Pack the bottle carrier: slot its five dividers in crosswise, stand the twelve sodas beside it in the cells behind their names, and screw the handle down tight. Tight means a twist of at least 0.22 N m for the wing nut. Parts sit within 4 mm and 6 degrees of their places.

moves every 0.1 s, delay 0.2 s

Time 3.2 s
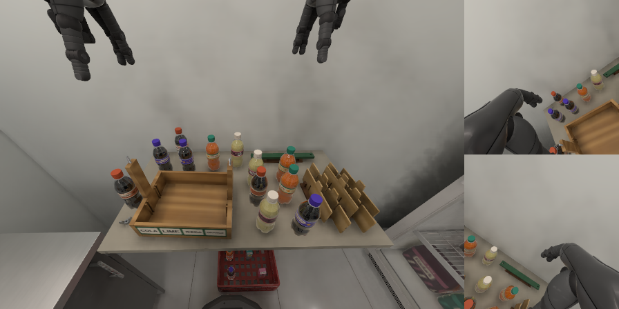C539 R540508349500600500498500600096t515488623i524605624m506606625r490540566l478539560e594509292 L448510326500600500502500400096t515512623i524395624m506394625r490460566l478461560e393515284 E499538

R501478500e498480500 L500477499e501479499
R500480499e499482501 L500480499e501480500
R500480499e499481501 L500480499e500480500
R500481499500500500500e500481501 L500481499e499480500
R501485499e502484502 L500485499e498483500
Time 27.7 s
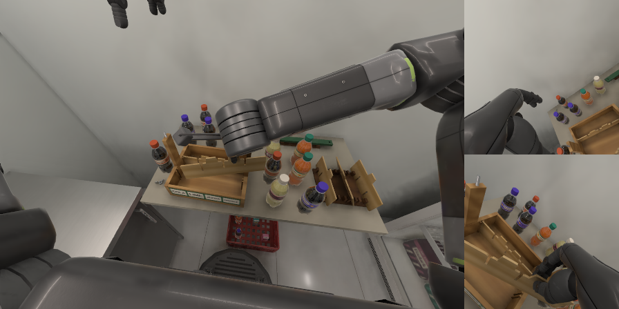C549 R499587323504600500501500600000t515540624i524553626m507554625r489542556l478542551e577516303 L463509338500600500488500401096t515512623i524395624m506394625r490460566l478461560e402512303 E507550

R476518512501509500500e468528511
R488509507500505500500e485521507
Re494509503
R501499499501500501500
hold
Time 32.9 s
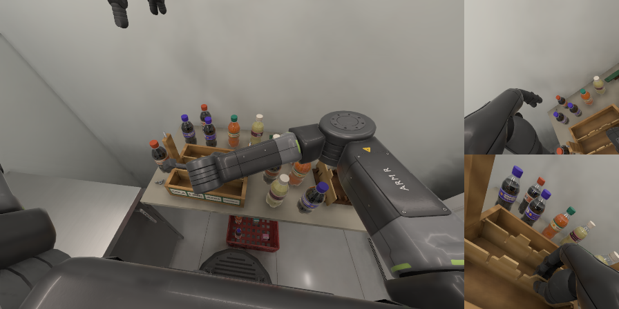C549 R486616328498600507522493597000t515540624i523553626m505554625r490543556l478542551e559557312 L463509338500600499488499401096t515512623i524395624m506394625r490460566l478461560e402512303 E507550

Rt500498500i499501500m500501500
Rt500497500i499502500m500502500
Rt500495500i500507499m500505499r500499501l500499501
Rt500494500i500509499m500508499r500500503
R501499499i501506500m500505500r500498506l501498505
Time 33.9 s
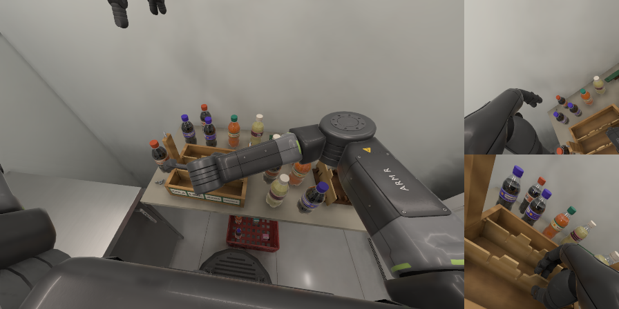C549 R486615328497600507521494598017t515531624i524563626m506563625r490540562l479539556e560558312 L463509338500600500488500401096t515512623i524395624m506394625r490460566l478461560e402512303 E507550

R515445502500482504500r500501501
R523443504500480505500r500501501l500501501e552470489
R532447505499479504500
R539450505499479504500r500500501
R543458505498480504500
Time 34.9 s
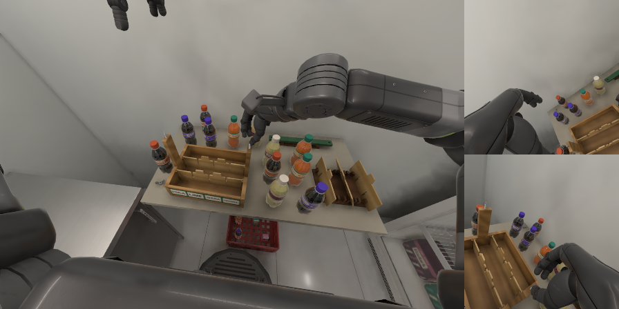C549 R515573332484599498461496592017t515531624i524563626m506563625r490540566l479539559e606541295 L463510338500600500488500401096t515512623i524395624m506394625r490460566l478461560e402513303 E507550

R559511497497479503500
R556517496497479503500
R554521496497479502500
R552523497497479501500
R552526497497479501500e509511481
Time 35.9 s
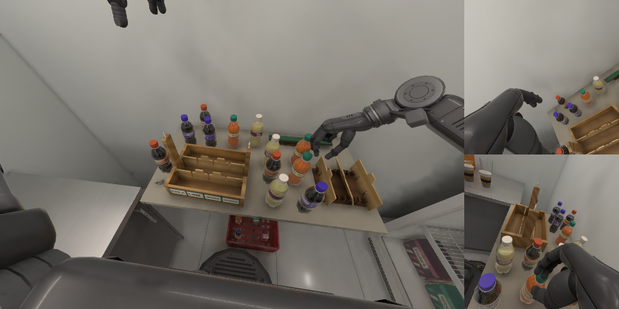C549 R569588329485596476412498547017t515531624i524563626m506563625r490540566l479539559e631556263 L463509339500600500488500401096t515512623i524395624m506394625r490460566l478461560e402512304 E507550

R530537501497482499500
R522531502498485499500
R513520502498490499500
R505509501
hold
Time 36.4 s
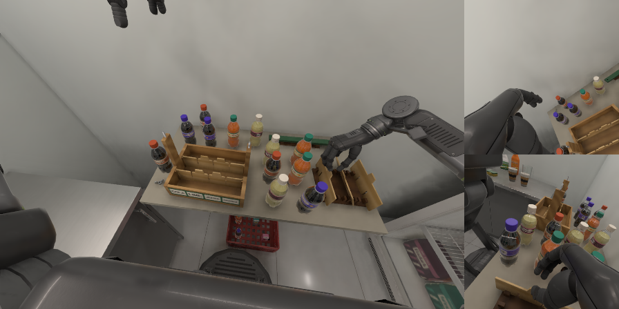C549 R588607329493594467401499517017t515531624i524563626m506563625r490540566l479539559e627563269 L463509339500600500488500401096t515512623i524395624m506394625r490460566l478461560e401512303 E507550

hold
hold
hold
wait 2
R498498500
hold
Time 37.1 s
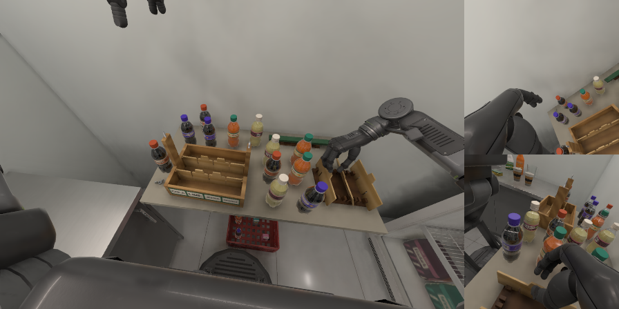C549 R589609330495594465401500513017t515531624i524563626m506563625r490540566l479539559e626564271 L463509338500600500488500401096t515512623i524395624m506394625r490460566l478461560e401512303 E507550

hold
hold
R499508499
R499516499501500500500
R499520498
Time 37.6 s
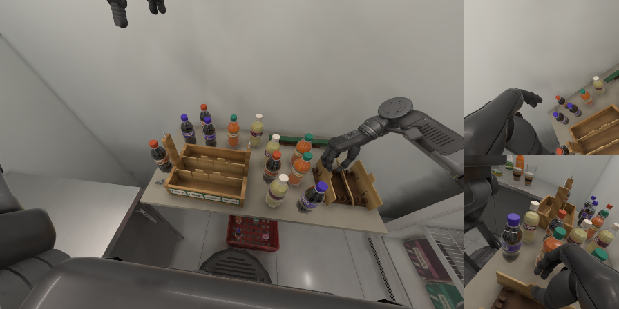C549 R589609330495594465401500513017t515531624i524563626m506563625r490540566l479539559e626564271 L463509338500600500488500401096t515512623i524395624m506394625r490460566l478461560e402512303 E507550

R499517498t500503500i500496500m500498500
R499511498t500505500i500494500m500496500
R500505499t500505500i500494499m500496500
R500501500t500505500i500493499m500495500
Rt500505500i500494500m500495500
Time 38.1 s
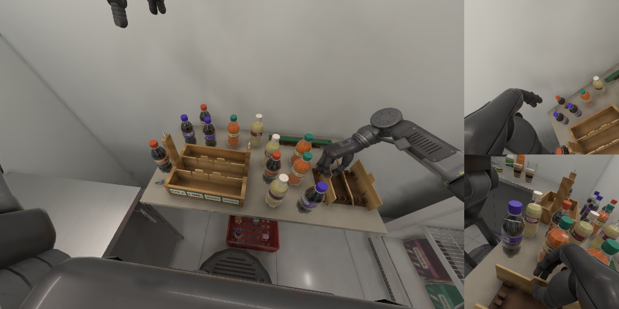C549 R589617329495594466401499513010t515534624i524559626m506560625r490540566l479539559e625567271 L463509338500600500488500401096t515512623i524395624m506394625r490460566l478461560e401512303 E507550

Rt500505500m500495500
Rt499500500i499500500m500495500
Rt500502499i500499499m500497500
Rt500508497i499495498m500498499r500500499
Rt501515495i499492497m499497497r500500497l500500498
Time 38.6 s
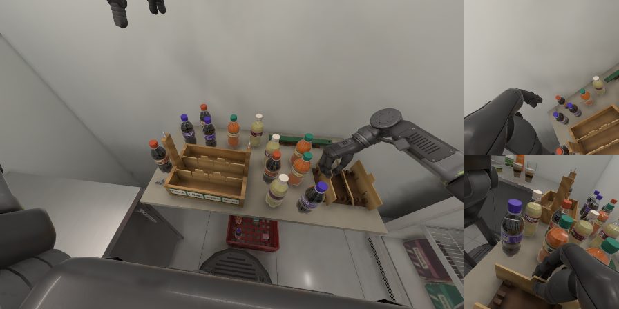C549 R589618330495594466401500513002t515537625i524554626m507554626r490540566l479539559e625567271 L463509338500600500488500401096t515512623i524395624m506394625r490460566l478461560e402512303 E507550

R499499498t502518493i498490497m499495496l501500497
Rt502517494m499494497r500500497
Rr500500497l501501497
Rr500500497
Rr500500497l500500498
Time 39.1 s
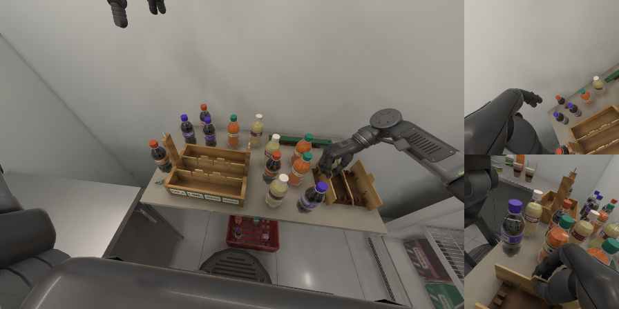C549 R589618330495594466401500513000t515539624i525553626m506553625r490540563l479539556e625567271 L463509338500600500488500401096t515512623i524395624m506394625r490460566l478461560e402512303 E507550

Rr500500497l500500498
R500491499500500499500
R500478499r500501497l500501498e503487499
R498463500
R496452500
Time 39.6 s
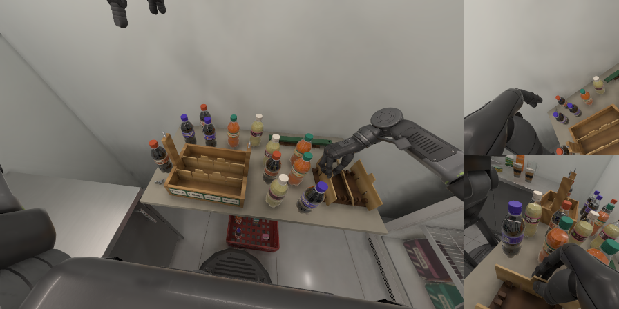C549 R589616329496594466401500513000t515539624i525553626m506553625r490540559l479540553e625567271 L463509338500600500488500401096t515512623i524395624m506394625r490460566l478461560e401512303 E507550

R491445500i497491496r500501499l500501499
R486444500
R478446500500501500500
R471451501t503516494r499501499
R463454502e492483514
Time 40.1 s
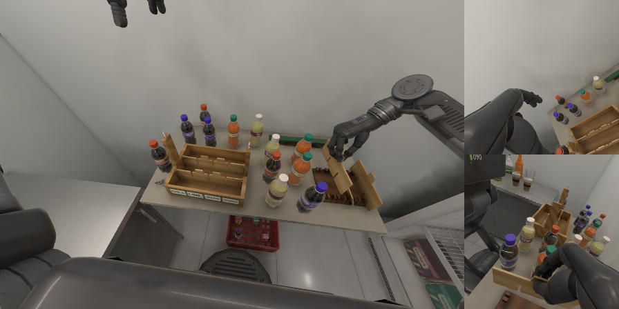C549 R585591330496594466401500513000t515539624i524552626m506554625r490542557l478541551e626558272 L463509338500600500488500401096t515512623i524395624m506394625r490460566l478461560e401512303 E507550

R459458503
R456461504
R453465504500501500500
R451468503
R450470502e480484522
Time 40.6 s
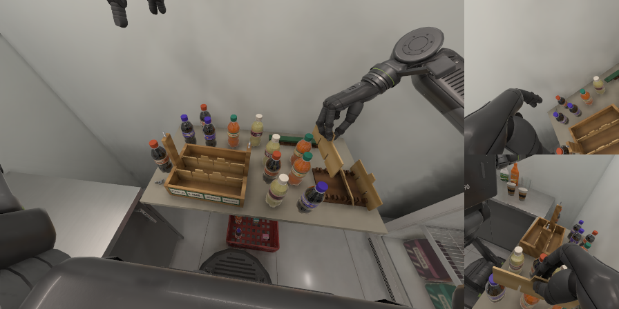C549 R566570332496594466401501514000t515539624i524552626m506554625r489542556l478542551e621550280 L463509338500600500488500401096t515512623i524395624m506394625r490460566l478461560e402512303 E507550

R448471502e476482524
R447474503e474483523
R444480505500501500500
R443485506
R444492505
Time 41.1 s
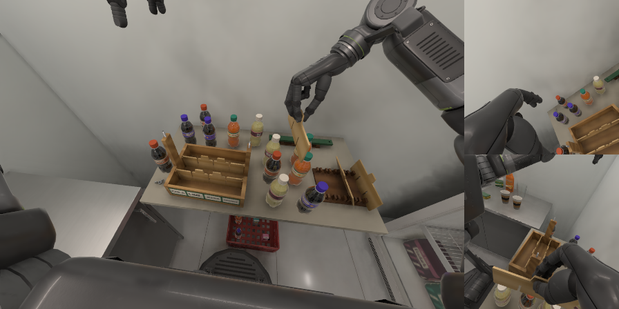C549 R541556334496594466401501515000t515539624i524552626m506554625r489542556l478542551e610542291 L463509338500600499488499401096t515512623i524395624m506394625r490460566l478461560e402512303 E507550

R445496505e466491520
R449505504
R454517503500501501500
R462530502
R468541500
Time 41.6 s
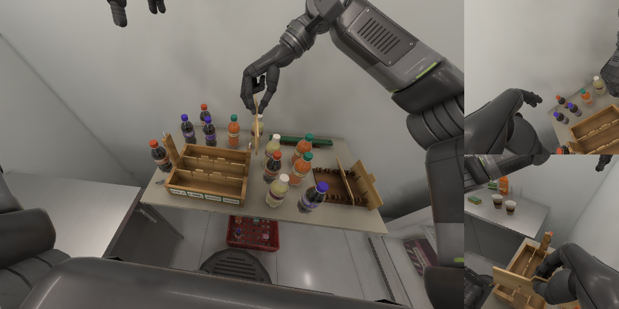C549 R513555337496594466401501516000t515539624i524552626m506554625r489542556l478542551e594538303 L463509338500600500488500401096t515512623i524395624m506394625r490460566l478461560e402512303 E507550

R475548497501501500500e491522506
R482553496e498524503
R488554494i497490496r500501499e499527501
R493553493e503529498
R496546493e502525498
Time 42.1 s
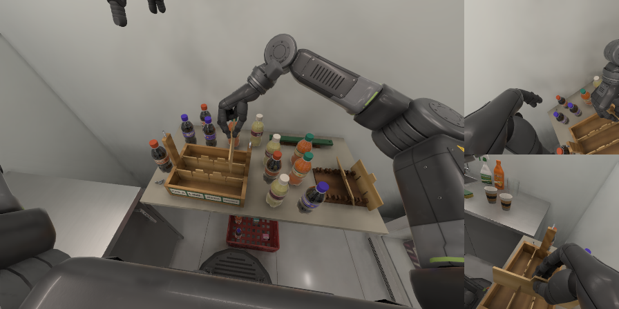C549 R499578337495594466401501517000t515539624i524552626m506554625r489542556l478542551e587547307 L463509338500600500488500401096t515512623i524395624m506394625r490460566l478461560e402512303 E507550

R498537494500501500500e503520497
R499522496
R500510498
hold
hold
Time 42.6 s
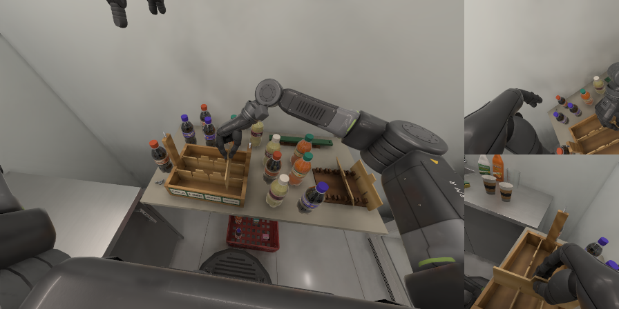C549 R497597335495594466402501518000t515539624i523552626m506554625r490543556l478542551e587559306 L463509338500600500488500401096t515512623i524395624m506394625r490460566l478461560e402512303 E507550

hold
hold
hold
R502498499
R503498499
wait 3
R500500498500502502500
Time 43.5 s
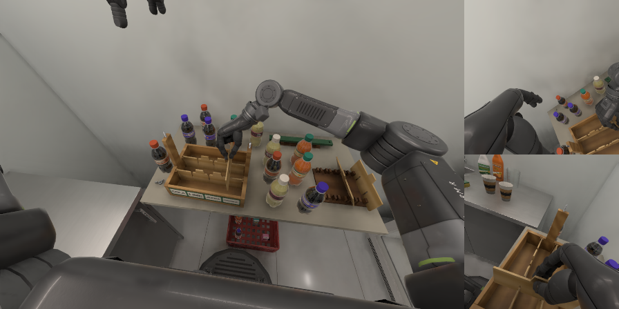C549 R497597335495594466402501518000t515539624i523552626m506554625r490543556l478542551e588559306 L463509338500600500488500401096t515512623i524395624m506394625r490460566l478461560e402512303 E507550

R500500497501504504500
R500500497501505505500
R500500498501505504500
hold
R500499498500501501500
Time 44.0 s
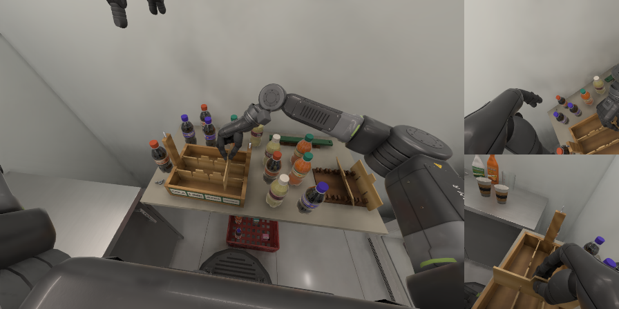C549 R497598335489594467403496523000t515539624i523552626m506554625r490543556l478542551e590561305 L463509338500600500488500401096t515512623i524395624m506394625r490460566l478461560e402512303 E507550

hold
hold
R501499499
R500501499
R498504500500501501500
R498505499
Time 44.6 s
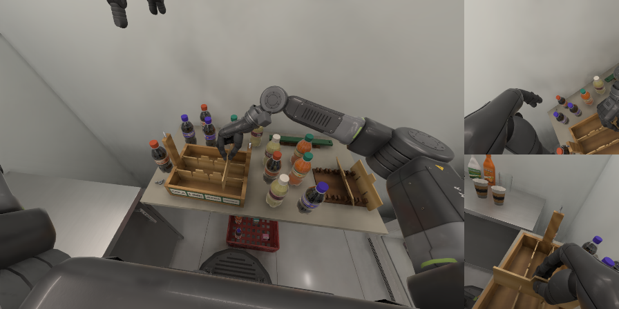C549 R496598334487594468403495525000t515539624i523552626m506554625r490543556l478542551e591562304 L463509338500600500488500401096t515512623i524395624m506394625r490460566l478461560e402512303 E507550

R499503499
R500500499
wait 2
R501500499
R501501499
R502504499
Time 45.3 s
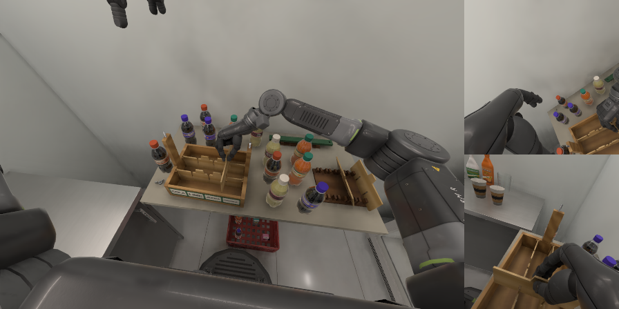C549 R496600335486594468403494525000t515539624i523552626m506554625r490543556l478542551e591563304 L463509338500600500488500401096t515512623i524395624m506394625r490460566l478461560e402512303 E507550

R502505499
R501506499
R500505498t503515495i498489496
R500505498
R501504498
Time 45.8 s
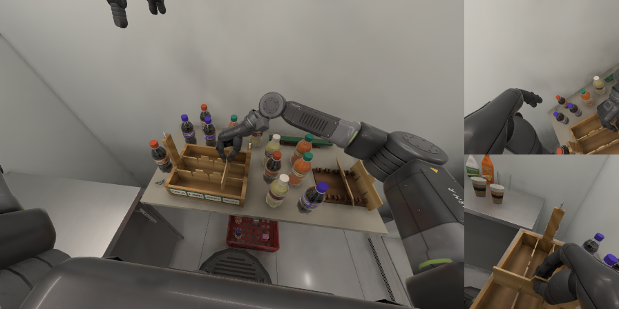C549 R496602335486594468403494525000t515539624i523552626m506554625r490543556l478542551e591564304 L463509338500600500488500401096t515512623i524395624m506394625r490460566l478461560e402512303 E507550

R501505499
R501505499
R501505499
R501505499
R501505499
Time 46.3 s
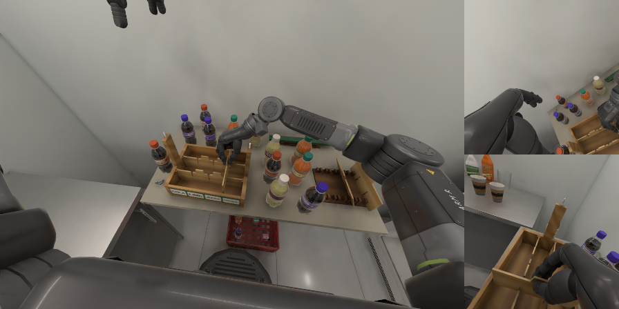C549 R496605335486594468403494525000t515538625i523552626m506554625r490543556l478542551e591566303 L463509338500600500488500401096t515512623i524395624m506394625r490460566l478461560e402512303 E507550

R501505500
R501504500
R500504499
R500504498
R501504498e501498500
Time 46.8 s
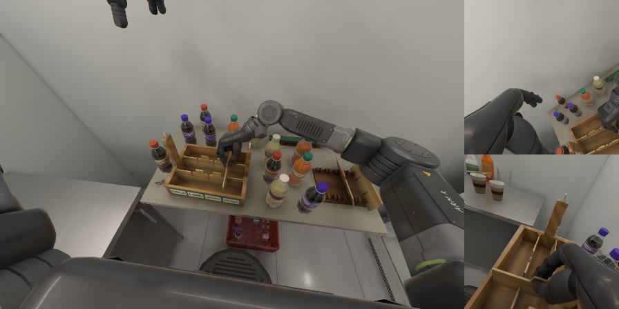C549 R496608335486594468403494525000t515538625i523551626m506554625r490543556l478542551e590568303 L463509338500600500488500401096t515512623i524395624m506394625r490460566l478461560e402512303 E507550

R501503499e500496501
Re500499500
hold
hold
R501506498500500499500
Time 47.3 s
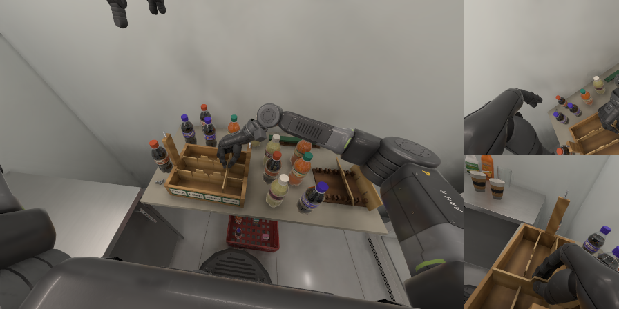C549 R496610335486594468403494525000t515538625i523552626m506553625r490543556l478542551e590568303 L463509338500600500488500401096t515512623i524395624m506394625r490460566l478461560e402512303 E507550

R501514497500501499500
R501517498
R500513499500501499500t503512496i498492496m500496498
R500508499t501504499i499497499m500499499
R500504499t500499500i500501500m500501500
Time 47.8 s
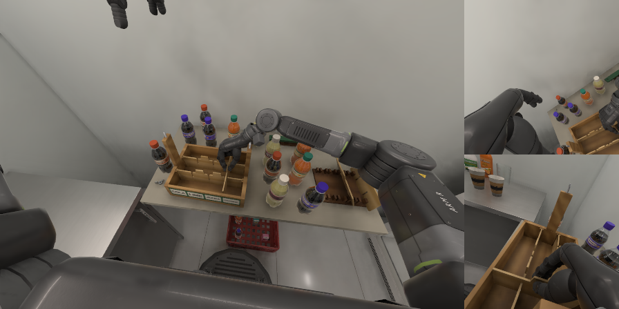C549 R496614334487594467404495526000t515538625i523552626m506553625r490543556l478542551e590570303 L463509338500600500488500401096t515512623i524395624m506394625r490460566l478461560e402512303 E507550

Ri500501500m500501500
Rt500498500i500502500m500502500
Rt500498500i500502500m500502500
Rt500495500i500507500m500506500r500499501l500499501
Rt500494500i500509500m500506500r500499502l500499504
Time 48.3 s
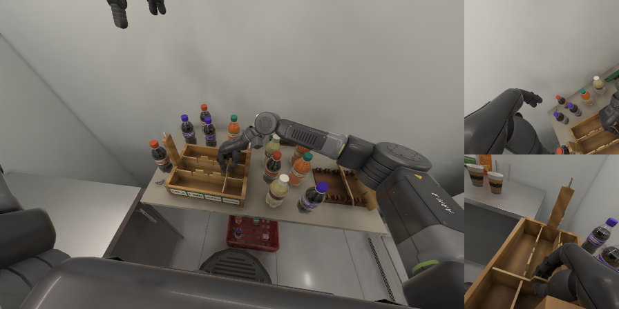C549 R496617335487594468404496527003t515536625i523553626m506555625r490543556l478542551e589571303 L463509338500600500488500401096t515512623i524395624m506394625r490460566l478461560e402512303 E507550

Rt500496499m500505500r500498506l500499503
Rr500499504l501498506
R500498499r501497504l501500503
R500487499m500501500r500498503l500500503
R501474501501499500500r500499503l500500502
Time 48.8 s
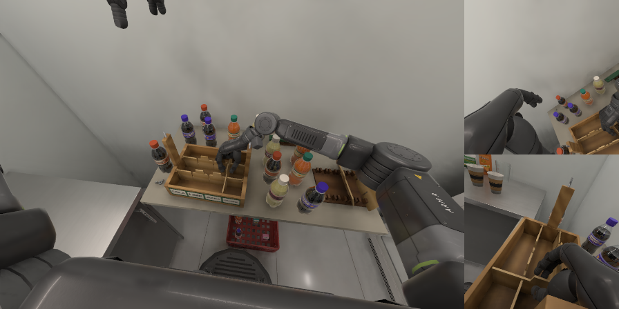C549 R496617335487594468404496527016t515531624i523562626m506562625r490541560l478540554e589571303 L463509338500600500488500401096t515512623i524395624m506394625r490460566l478461560e402512303 E507550

R504464508503495498500
R508461516505491496500
R517462521505490496500r500501502l501500501e492475508
R529465523505492497500e500476504
R541470520e512483497
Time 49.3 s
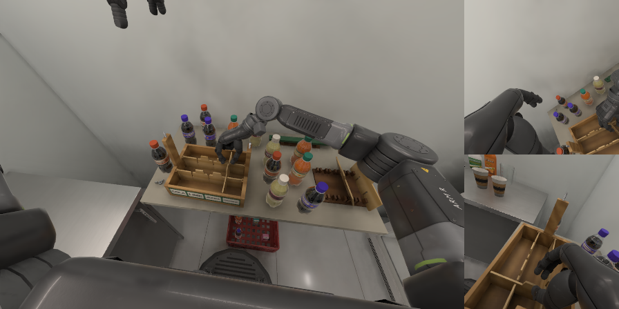C549 R497605338492595470402498521017t515531624i523563626m506563625r490539564l478539559e588564305 L463509338500600500488500401096t515512623i524395624m506394625r490460566l478461560e402512303 E507550

R549476513e521487492
R556482505
R558487499
R558491493
R556493489
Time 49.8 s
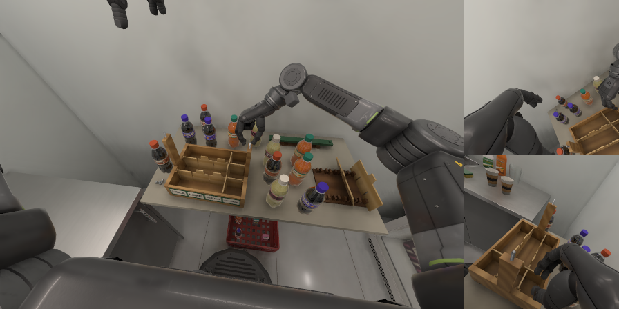C549 R517592347496597474401500514017t515531624i523563626m506563625r490540566l479539560e595556302 L463509338500600499488500401096t515512623i524395624m506394625r490460566l478461560e402512303 E507550

R556494488e531497477
R557496489e529495476
R559498489
R560500488
R558504488
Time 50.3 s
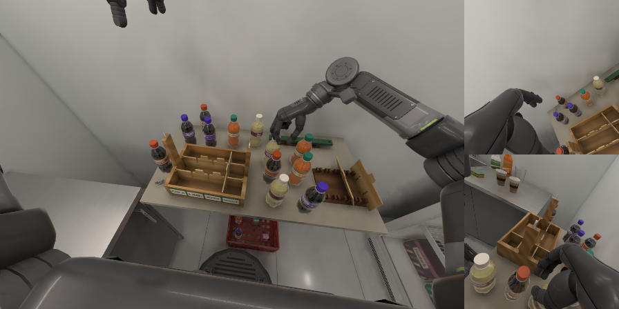C549 R546588343496597474401500514017t515531624i523563626m506563625r490540566l479539560e612555290 L463509338500600499488500401096t515512623i524395624m506394625r490460566l478461560e402512303 E507550

R556508488
R554513486e518500476
R553515485
R553519484
R551522484
